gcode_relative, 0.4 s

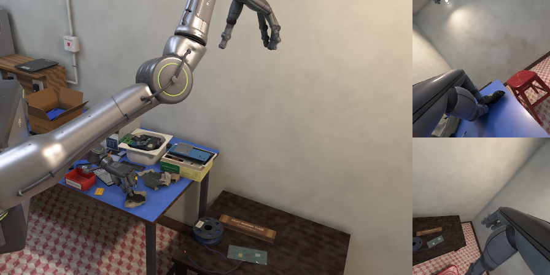R 739 33 818, 0 0 -100, 100 0 0, 114, tips 18 -13 147, 25 124 148, 5 125 149, -15 125 145, -33 123 122. L 455 460 33, 36 -38 -85, -57 63 -52, 0, tips 18 -46 149, 20 -62 150, 7 -53 75, -12 -51 67, -26 -50 60. Camera 302 -856 1054, 31 82 -48, 94 -32 7

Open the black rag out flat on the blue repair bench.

T2 G91 G1 X-4.2 Y4.0 Z-4.8 A0.5 B0.4 C0.0 S0.0
